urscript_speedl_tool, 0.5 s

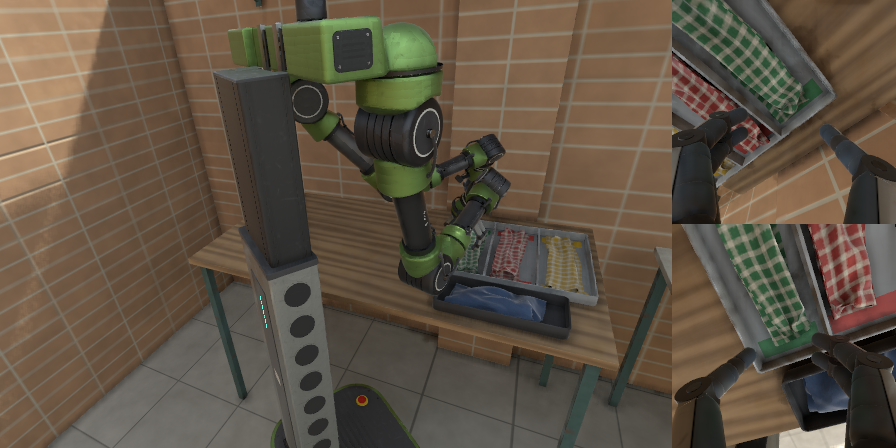R 362 652 1055, 7 99 11, 74 2 -67, 61, tips 0 -40 145, 12 38 147, -12 38 147. L 467 624 1276, 8 100 4, -27 -2 96, 79, tips 0 49 146, 12 -47 147, -12 -47 147. Base. Camera 771, -4 47 88, 100 8 0

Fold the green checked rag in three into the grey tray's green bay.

speedl(in_tool([-0.007, -0.004, -0.043, 0.01, 0.04, 0.07]), a=5) # right
rq_move(94) # right
set_thumb([0.000, -0.013, 0.000]) # right
set_index([0.000, 0.013, 0.000]) # right
set_middle([0.000, 0.014, 0.000]) # right
speedl(in_tool([0.000, 0.000, 0.000, 0.00, 0.00, 0.00]), a=5) # left
rq_move(94) # left
set_thumb([0.000, 0.000, 0.000]) # left
set_index([0.000, 0.000, 0.000]) # left
set_middle([0.000, 0.000, 0.000]) # left
set_base([0.000, 0.000, 0.000])
